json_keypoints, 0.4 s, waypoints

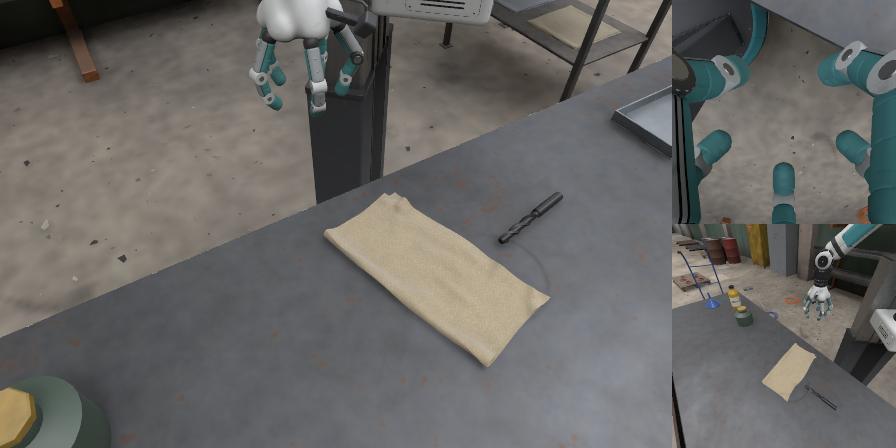R -67 -377 203, 0 0 -100, -96 -28 0, 80, tips 0 -48 146, 46 -15 147, 28 39 147, -28 39 146, -46 -15 147. Camera 144 -914 587, -20 61 -76, 96 28 -3
{"arm": {"points": [-66.6, -377.1, 323.5, -19.0, -363.5, 203.2, -115.2, -391.2, 203.7], "thumb": [0.0, -47.8, 146.2], "index": [45.6, -15.1, 146.6], "middle": [28.3, 39.2, 146.6], "ring": [-28.3, 38.7, 146.5], "little": [-46.3, -15.2, 146.6]}}

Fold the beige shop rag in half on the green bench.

{"done": true}
